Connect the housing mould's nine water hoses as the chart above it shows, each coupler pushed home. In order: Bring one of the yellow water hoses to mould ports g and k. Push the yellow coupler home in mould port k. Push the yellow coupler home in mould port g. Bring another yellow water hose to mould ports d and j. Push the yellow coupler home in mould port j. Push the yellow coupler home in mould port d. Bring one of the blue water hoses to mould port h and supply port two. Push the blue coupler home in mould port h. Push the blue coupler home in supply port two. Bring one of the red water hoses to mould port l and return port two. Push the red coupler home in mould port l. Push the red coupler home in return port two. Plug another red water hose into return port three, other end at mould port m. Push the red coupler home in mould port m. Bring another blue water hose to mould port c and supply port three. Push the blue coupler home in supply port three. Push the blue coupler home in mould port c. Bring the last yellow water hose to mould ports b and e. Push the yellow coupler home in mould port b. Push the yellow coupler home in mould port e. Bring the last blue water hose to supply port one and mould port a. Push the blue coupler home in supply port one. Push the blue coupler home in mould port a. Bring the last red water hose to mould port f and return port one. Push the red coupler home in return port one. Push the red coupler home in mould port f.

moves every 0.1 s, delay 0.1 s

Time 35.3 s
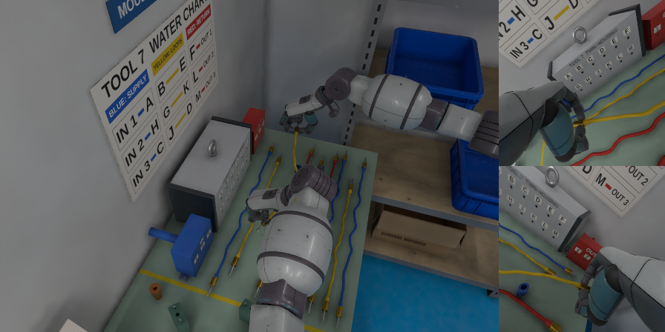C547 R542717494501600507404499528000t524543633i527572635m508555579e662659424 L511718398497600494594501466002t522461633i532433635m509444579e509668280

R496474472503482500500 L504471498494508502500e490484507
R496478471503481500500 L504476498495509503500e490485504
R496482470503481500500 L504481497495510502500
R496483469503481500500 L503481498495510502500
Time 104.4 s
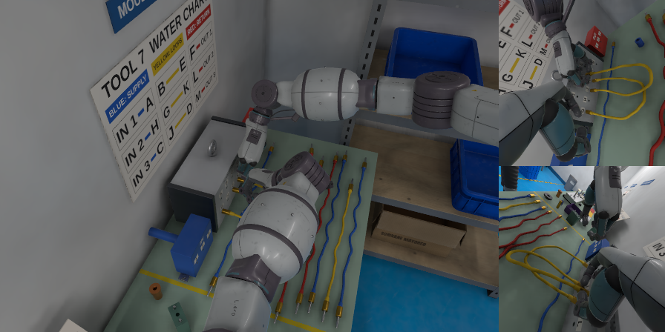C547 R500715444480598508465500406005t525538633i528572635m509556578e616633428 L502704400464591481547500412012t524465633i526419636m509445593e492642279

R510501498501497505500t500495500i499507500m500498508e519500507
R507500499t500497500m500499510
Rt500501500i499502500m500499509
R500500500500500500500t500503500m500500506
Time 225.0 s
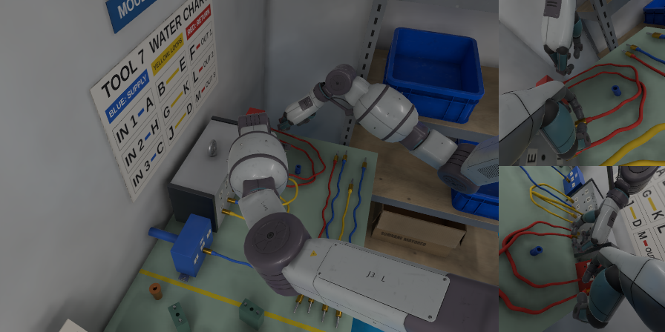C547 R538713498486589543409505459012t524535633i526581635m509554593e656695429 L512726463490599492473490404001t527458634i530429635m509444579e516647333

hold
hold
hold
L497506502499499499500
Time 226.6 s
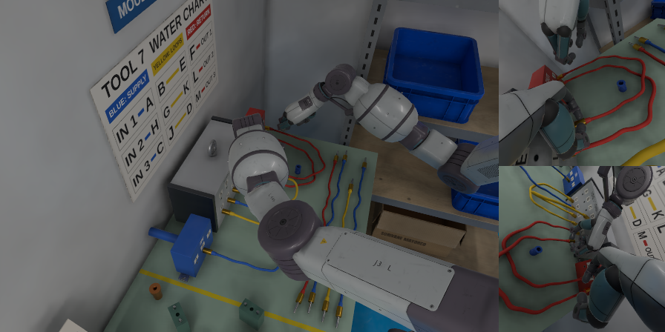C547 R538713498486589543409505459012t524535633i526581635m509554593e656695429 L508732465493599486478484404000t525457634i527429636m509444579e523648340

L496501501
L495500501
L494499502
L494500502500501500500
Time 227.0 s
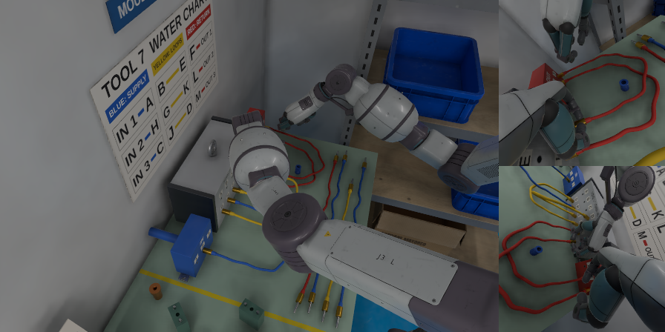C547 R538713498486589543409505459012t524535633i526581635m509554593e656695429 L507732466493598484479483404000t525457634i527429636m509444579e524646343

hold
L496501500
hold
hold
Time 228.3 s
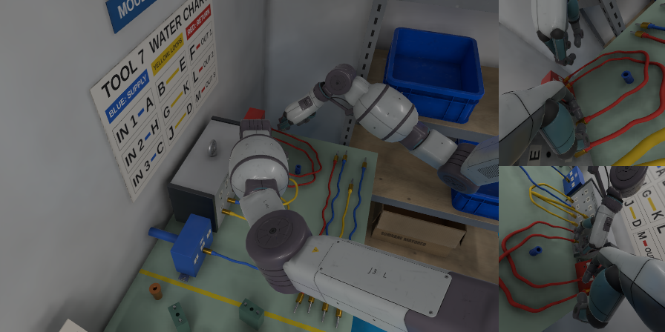C547 R538713497486589543409505459012t524535633i526581635m509554593e656695429 L504729467477597499475493403001t525458634i527428637m509444579e517647334

L507501498500503501500t500501500
L510501496501504501500t500503500i499497499
L512500495501505502500t500507499i499491499m500501504
L511500494501505502500i499493499m500500507
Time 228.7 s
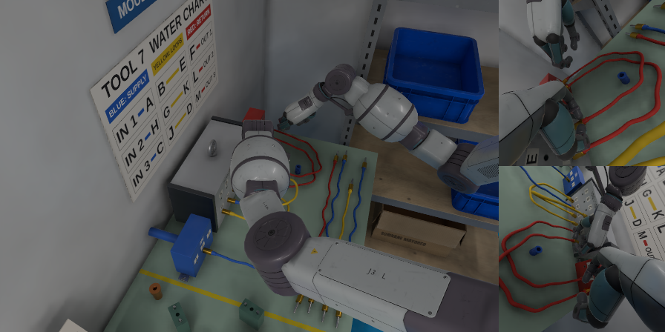C547 R538713498486589543409505459012t524535633i526581635m509554593e656695429 L506729466475597500472493404004t525460634i527427636m509444579e516647332

L507500496t499503500m500500507
L503501498t499499500i500501500m500500508
Lt499497500i500501500m500501506
Lt500499500i500501500m500501506
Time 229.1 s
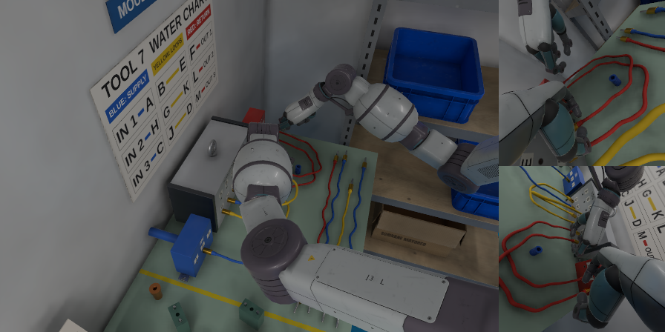C547 R538713498486589543409505459012t524535633i526581635m509554593e656695429 L509729465473596503468493406012t524465633i526420635m509445587e515648330

Lt500496500i501504500
Li501505500
L499500500i501505500
Lt500497500i500505500
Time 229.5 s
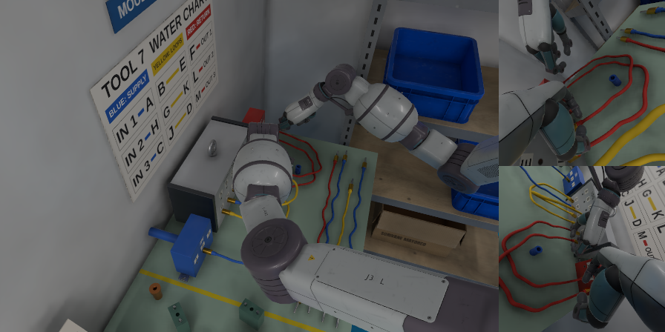C547 R538713498486589543409505459012t524535633i526581635m509554593e656695429 L509729465473596502468493406006t524461633i527424635m509446593e515648330

Lt500497500i500505500
Lt500497500i500505500
Lt500496500i500502500
L500500500t500496500i500499500
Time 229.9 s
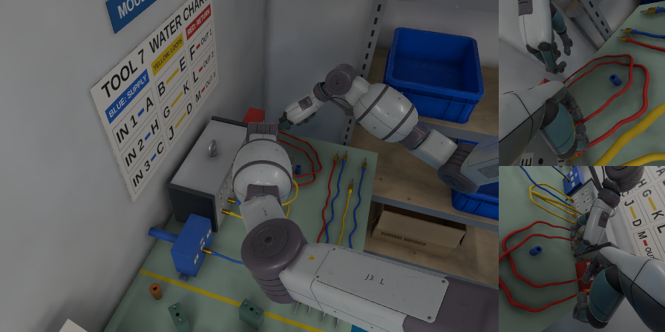C547 R538713498486589543409505459012t524535633i526581635m509554593e656695429 L509729465473596502468493406000t524458633i527429636m509446593e515648330

Lt500496500
Lt500500499i500501500
Lt500498498i501505498m500500499
L499500501t501494497i502509496m500501496
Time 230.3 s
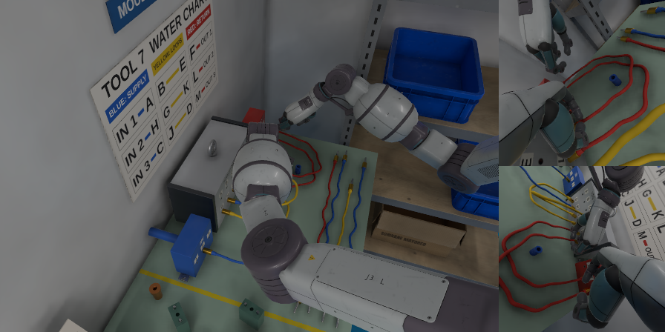C547 R538713498486589543409505459012t524535633i526581635m509554593e656695429 L509729465473596502468493406000t524455634i527428636m509446593e515648330

L496500502t501491496i502510495
L492500504m500500496
L489499504t500490495i501510495m500500496
L488499504m500500496
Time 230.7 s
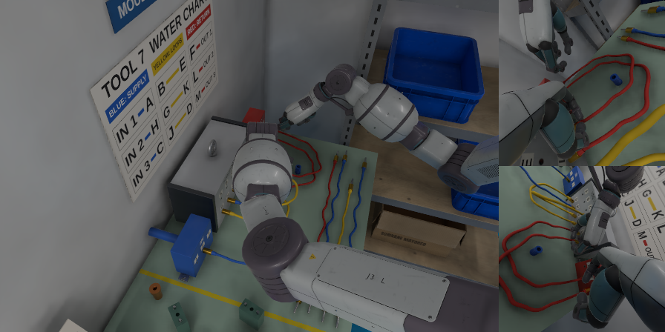C547 R538713498486589543409505459012t524535633i526581635m509554593e656695429 L508729465473596502468493406000t525456633i528430636m509447589e515648331

L487500504t500490495m500500496
L485499505
L482499505m500500496
L482500504
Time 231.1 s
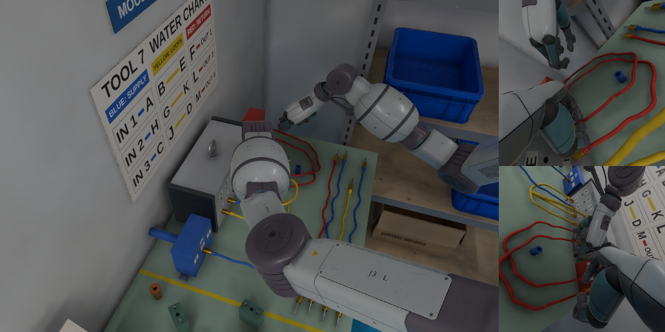C547 R538713498486589544409505459012t524535633i526581635m509554593e656695429 L506729467474596502467493406000t527456633i527431636m509446584e517648333

L486501503m500500497
Lm500499498
hold
hold
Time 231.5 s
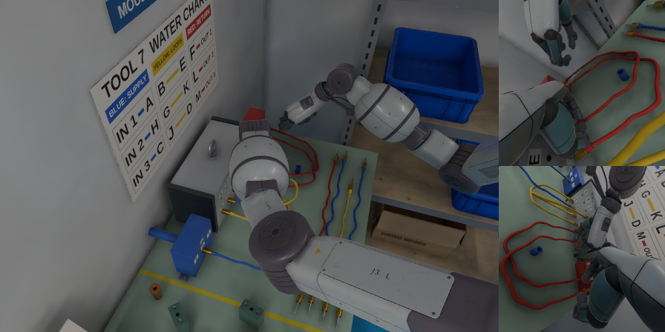C547 R539713497485589544409505459012t524535633i526581635m509554593e656695429 L504729468474596502467493406000t527457633i527431635m509446580e517648334

Lm500499499
L489500501
L493501500e497496500
L497501498
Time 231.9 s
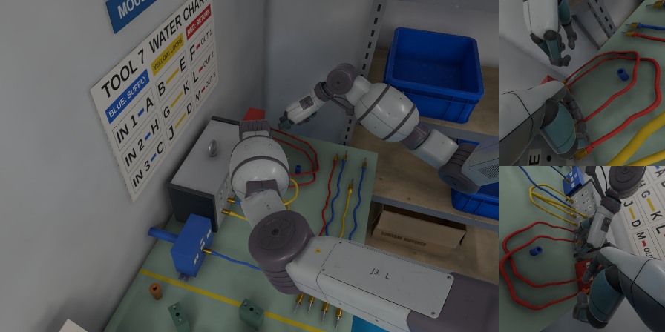C547 R539713498485589544409505459012t524535633i526581635m509554593e656695429 L504729468473596503467493406000t527457633i527431635m509445579e517648334

L501501497
L503502497t499491496i502507496m500500501
L503501498t498498498i500500498m500501506
Lt499507501i499491499m500500507
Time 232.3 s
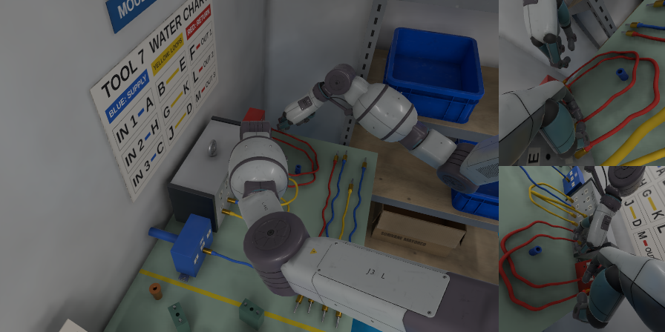C547 R538713498486589543409505459012t524535633i526581635m509554593e656695429 L504730467473596503468494406000t525456633i527431636m509444579e516647333

Lt499510502i498488500m500502510
Lt500510502i498489500m499500509
Lt500508501i499495500
Lt501505499i500499500
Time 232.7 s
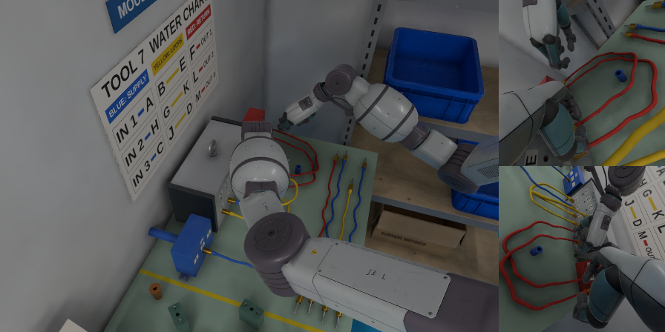C547 R538714498486589543409505459012t524535633i526581635m509554593e656695429 L506730467473596502468493406010t524464634i526420635m509446590e516647333

Lm500500501
hold
L499500499t500502500
L501495498501499501500
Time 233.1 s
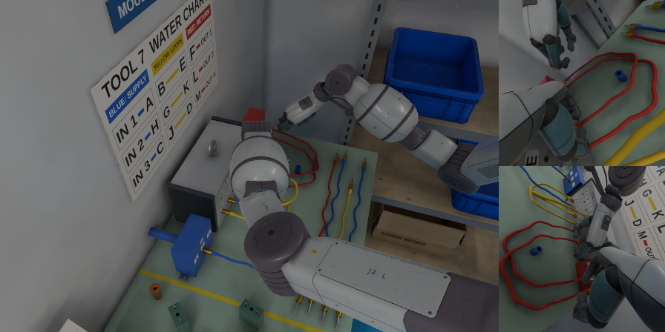C547 R538714498486589543409505459012t524535633i526581635m509554593e656695429 L506730467473596502468493406014t524467633i526418635m508446593e516647333

L504486497502497501500t500501500
R499498499 L509473495504495501500t500499500
R499496498 L515461491505492501500t500497500
R500491495498502500500 L519456484503490500500
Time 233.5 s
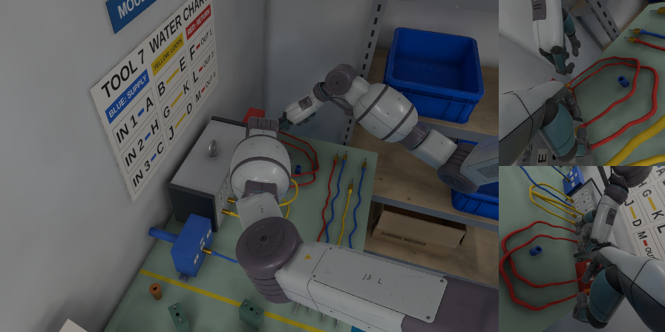C547 R538713498486589543409505459012t524535633i526581635m509554593e656695429 L508722465472596504473496404014t524467633i526419635m508446593e512646329

R501484492496504501500 L520456478499489498500e481485481
R502479489494505501500 L518460471495488496500
R502479486494506501500 L517465465493487494500
R503484486494506500500 L515475458493485493500t500504500i499496500
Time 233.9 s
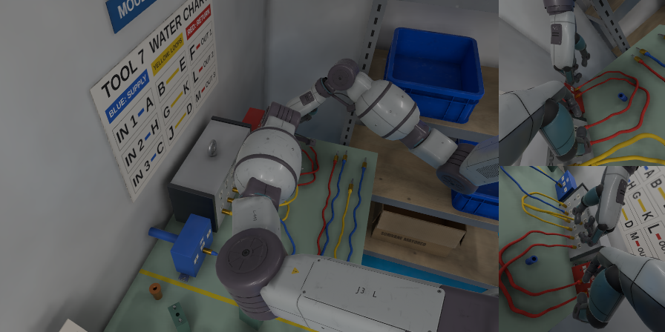C547 R539706493487592538406501465012t524535633i526581635m509554593e655696429 L517704453475597497491494401012t524465633i526419635m508446593e503640318

R503489487495506500500 L514485452494483494500t500508501i499492500
R504493489496506500500 L512494449496481495500t500511501i499489500e488505468
R505496490497506500500 L512500447497481495500t499511506i498489506
R506498491497505499500 L510503447497481496500t497511512i497490512
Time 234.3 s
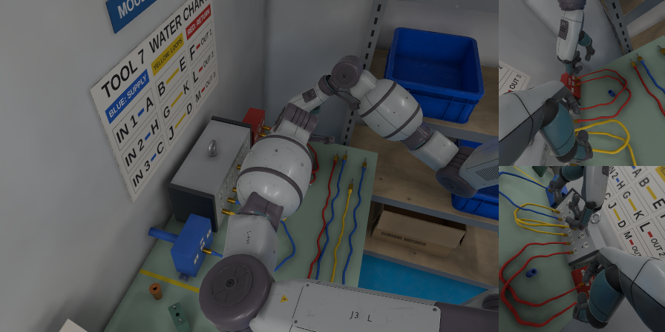C547 R540703488490594534404499473012t524535633i526581635m509554593e655697426 L522700433485598488515490402029t524476635i524407637m508446593e498642304

R506499491497505499500 L509504448497480496500t496508513i497492512
R505500491497505500500 L508504449497480496500t498505508
R505500491498506500500 L509504449497480496500e497512467
R505500491498506499500 L510505448497481496500e498511468
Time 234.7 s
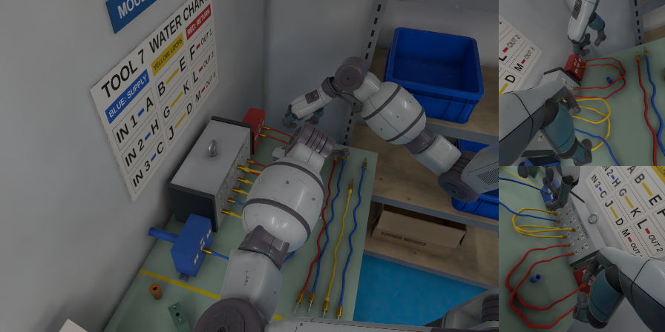C547 R543703485492595531402499479012t524535633i526581635m509554593e656699424 L526701414493598484538487408041t521484647i521399648m508446593e497647293

R506498490497505499500 L510504449497481496500e500511468
R506499490497505499500 L509504449497481496500t500501500e503513468
R507500490497505500500 L509505450497480496500e504514468
R506501490498505499500 L511507449497480496500e506515467
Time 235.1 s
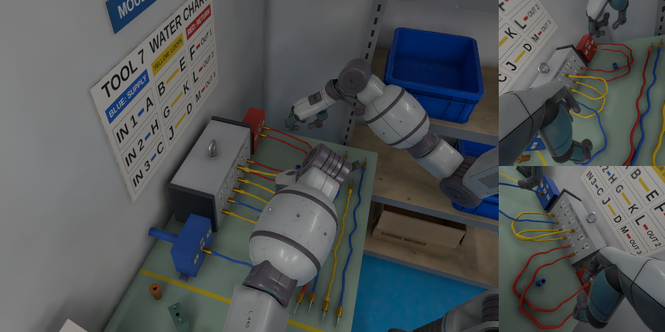C547 R545702481495596528401499487012t524535633i526581635m509554593e657700420 L530702394503598482560483422042t521484648i521399649m508446593e497652279

R506500491498505499500 L512507448497481496500e507515466
R505499491497506499500 L512505446497481496500e508513464
R505501490497506499500 L511506445497481496500e509513462
R505501491498505500500 L511506447497481496500e510512462
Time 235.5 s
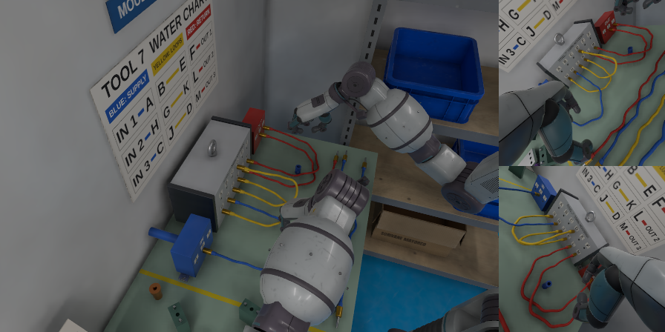C547 R548703477498597524400500495012t524535633i526581635m509554593e657702417 L536704373514597483578478441042t521485648i521399649m508446593e500658264

R505500491498505500500 L511507450497482496500e512511464
R505501492498504499500 L510507459497485497500e511509470
R503500494498503499500 L506505470498489498500e508506478
R502500497 L502503483498493498500
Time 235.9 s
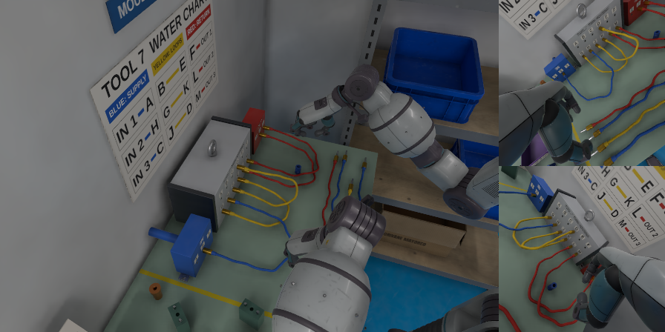C547 R550703473500598522400500501012t524535633i526581635m509554593e658704413 L540706354522597486588474461042t521485648i521399649m508446593e505662248

L500503493
hold
hold
hold
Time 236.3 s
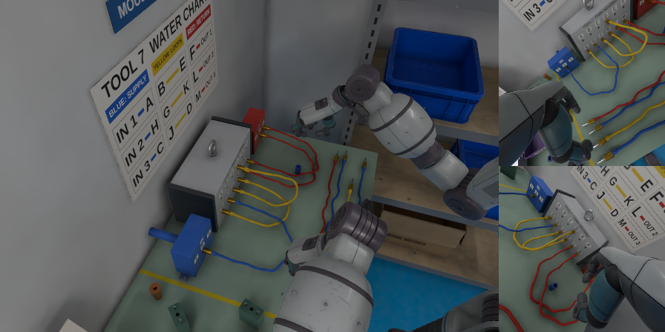C547 R550703473500598521400500502012t524535633i526581635m509554593e658704412 L540707352524596486590472465042t521485648i521399649m508446593e506663245

hold
hold
L500499500
R499500500
L500499500
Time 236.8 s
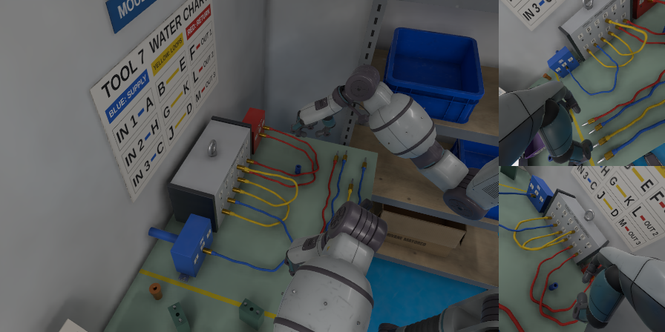C547 R550703473500598521400500501012t524535633i526581635m509554593e658704412 L540706351524596485590472465042t521485648i521399649m508446593e506663245

hold
hold
B498502497
B494508488
L500500499 B488516475
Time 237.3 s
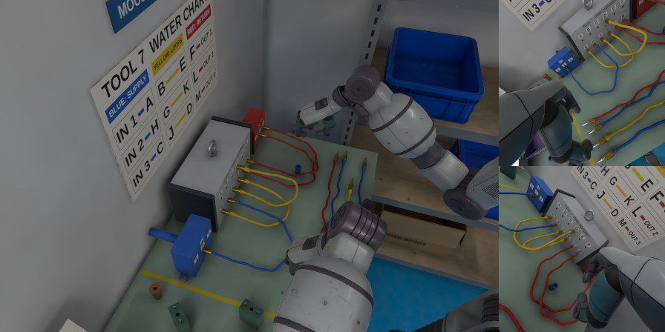C547 R552703473501598521400500503012t524535633i526581635m509554593e659704411 L541707352524596485589472464042t521485648i521399649m508446593e505663245

B482525463
B477531455
B475534451
R500498498 B475533451
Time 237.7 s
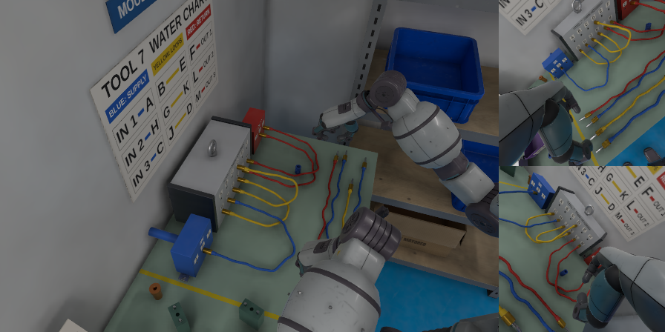C547 R571703467503598520401500513012t524535633i526581635m509554593e669704398 L547706347522596482585472456042t521485648i521399649m508446593e502663245

B478529456
B483523465
B489515477
hold
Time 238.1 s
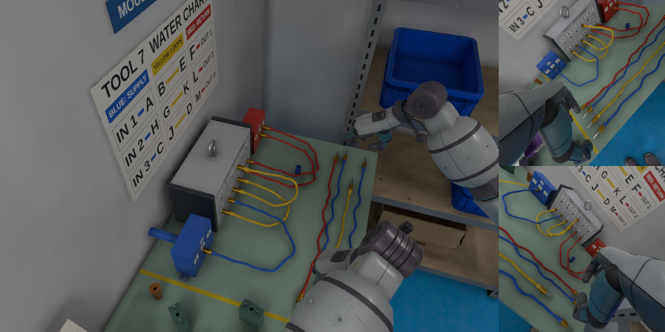C547 R591702458505598521403500524012t524535633i526581635m509554593e682704377 L555706342520596480580472446042t521485648i521399649m508446593e497663246

hold
hold
hold
hold
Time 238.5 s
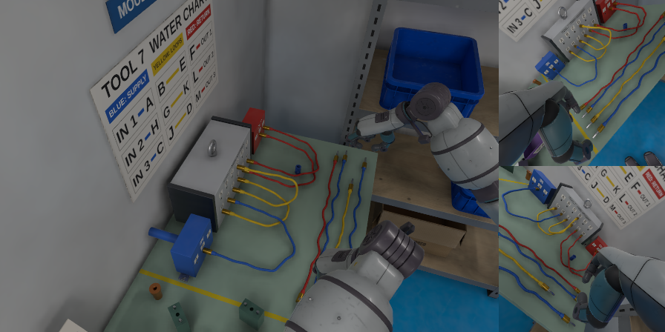C547 R592703458505598520403500525012t524535633i526581635m509554593e683704374 L555707343520596480579472445042t521485648i521399649m508446593e497663246

hold
hold
hold
hold
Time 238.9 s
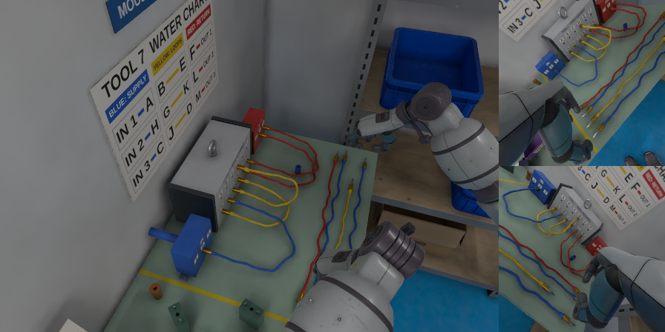C547 R593702457505598520403500525012t524535633i526581635m509554593e683704374 L555706342520596480579472445042t521485648i521399649m508446593e497663246

hold
R501500501
R503504507501501500500 L502502498t500500501i500500501
R507512515 L505507497500499501500
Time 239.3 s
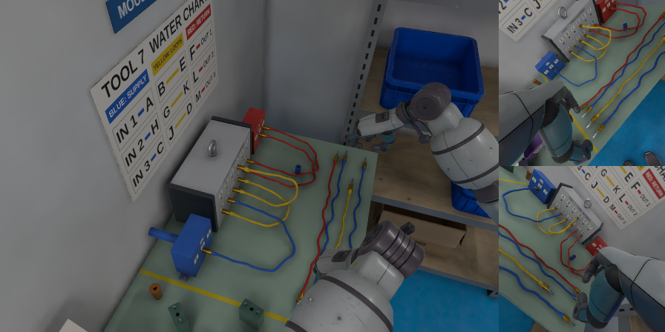C547 R593702458505598520403500525012t524535633i526581635m509554593e683704374 L555706342520596480579472445042t521485648i521399649m508446593e497663246

R512523522502502500500 L508514495500498500500
R516531526502503500500 L510519493500498500500
R517534529503503500500 L511522492500498500500
R516532530503503499500e503501497 L512522493
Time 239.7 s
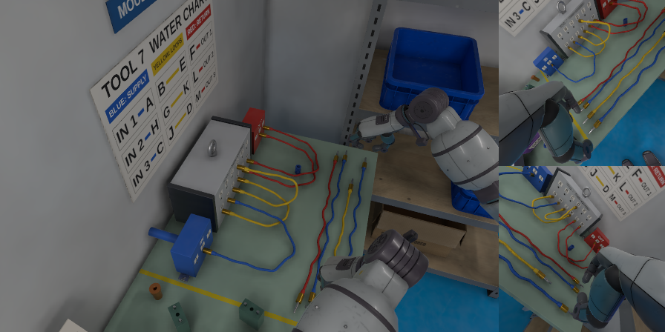C547 R598712467506597522404500528012t524535633i526581635m509554593e686704374 L558712340520596480580472447042t521485649i521399650m508446593e499666245

R513526525503503499500 L511518495500499500500
R508520517 L508512496
R504510509 L505505497501499500500
hold
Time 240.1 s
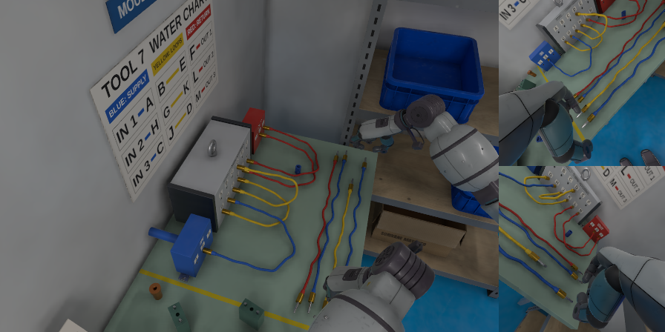C547 R602722476508597524405500531012t524535633i526581635m509554593e687704373 L562719338520596481581473448042t521485649i521399650m508446593e502671244

L500500499
hold
hold
R500505499498500501500 L500505501500498502500e501501504
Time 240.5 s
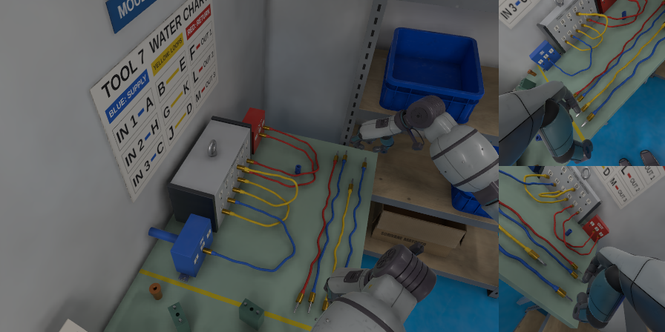C547 R603722477508597525405500531012t524535633i526581635m509554593e687704373 L562719337520596481581473448042t521485649i521399650m508446593e502671243

R500510497495500502500 L501509502502496505500e505505506
R500516496492500502500 L503514504504493507500e509510507
R499518495491500503500 L505517505505492508500
R499520495490500503500 L505519505505491509500
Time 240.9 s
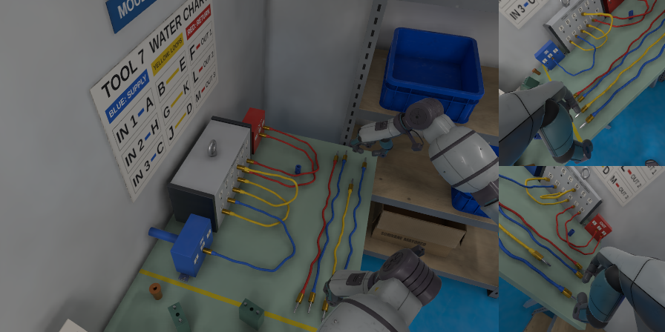C547 R602727475506598517405500531012t524535633i526581635m509554593e687704373 L563723339515598486586480453042t521485649i521399650m508446593e504673244

R499520494490500503500 L504519504505492509500
R499516496492500503500 L503516502504493507500
R499514497495501502500 L502514500504495506500
R500512499497501501500 L501513500504496504500
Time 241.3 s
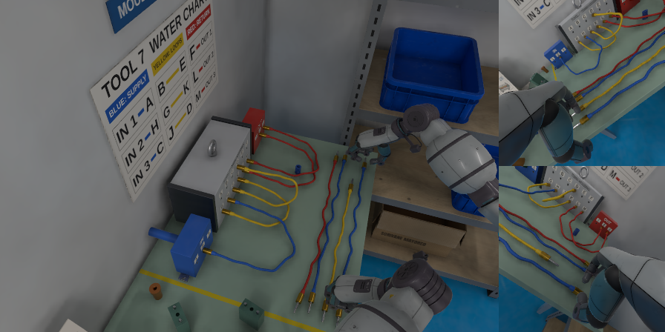C547 R602734473501600505405500531012t524535633i526581635m509554593e685704373 L563730340506600493592492462042t521485649i521399650m508446593e510679247

R500513499497500501500 L501513500504496504500e505505499
R500512501497500501500 L501513500504496503500
R500511501498500501500t500501500i500498500 L501511500504497503500t501499497i501501497
R500506501t500504500i501495500 L500508500t502495491i502504492
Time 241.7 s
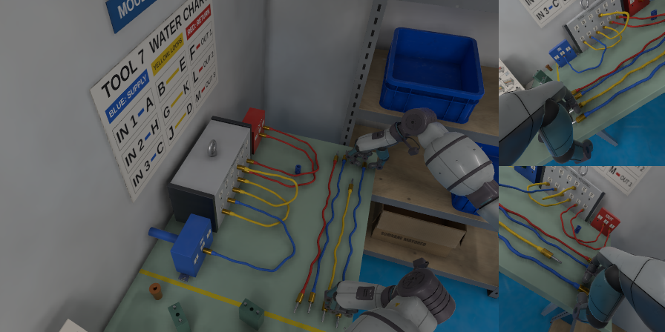C547 R602739472500600501405500531012t524535633i526581635m509554593e684705373 L564735341501600499594499467042t521485649i521399650m508446593e512681247

L500506500i502504492
Ri501495500 L500506499t501496492i501504492
Rt500502500i500495500 L500507499t501496492i501504493
Ri500495500 L500507500t501496494i501505495
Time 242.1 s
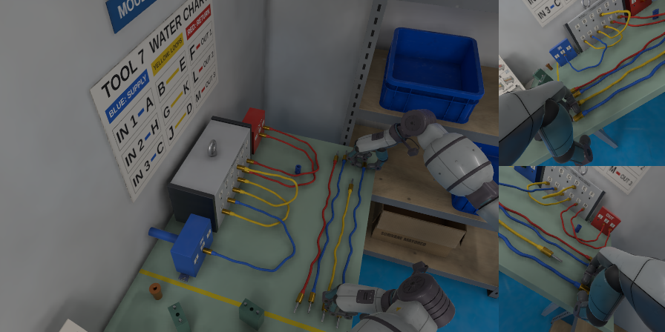C547 R602740472500600501405500531005t524539633i527575635m509554593e684705373 L564738341500600500595500468033t523479638i524405639m508446593e513683246

Rt500503500i500495500 L500507500t501496496i501505497
Rt500500499i500499500 L500506500t501497499i501504500
R500501500t500503498i500497498m500500497 L500506500t500498500i501505500
Rt501506497i501495496m500499496 L500507500t500498500
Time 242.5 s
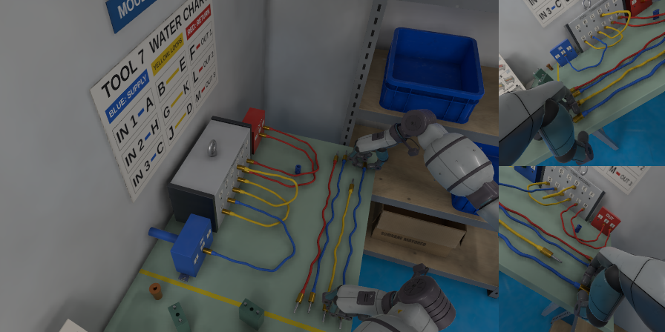C547 R602740472500600501405500531003t524539633i527572636m509554593e684705373 L564739341498600501595502468025t524474633i525411635m508446593e514683245

Ri501494497 Lt500497500i501504501
Rt501507498i501493497m500500496 L499503500t500495500i500505501
Rm500500496 L499501499i500504501
Rm500500496 Lt500496500i500505501
